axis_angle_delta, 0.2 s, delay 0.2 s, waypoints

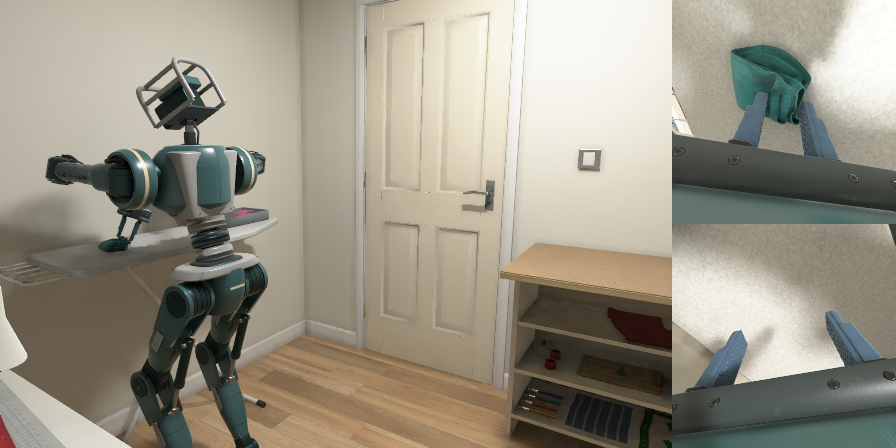R 399 -255 1008, 1 0 -100, -90 44 -1, 85. L 383 41 929, 16 38 -91, -37 -83 -41, 35. Base. Camera -1246 1024 1286, 55 -81 -18, -83 -56 0

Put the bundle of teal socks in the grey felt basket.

right position: -0.1 0.1 0.1; rotation: -0.53 -0.04 0.85 0.2; gripper: 10.6
left position: -0.3 -1.4 2.0; rotation: -0.62 -0.23 0.75 0.5; gripper: 3.5
base: 0.0 0.0 0.0
